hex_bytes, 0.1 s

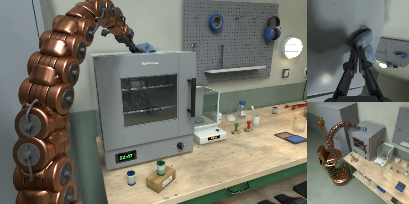R -108 -4 1041, 26 50 83, 15 -87 47, 2. Camera 612, -1 27 96, 100 3 0

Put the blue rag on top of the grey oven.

7F87FE804800800800AF4
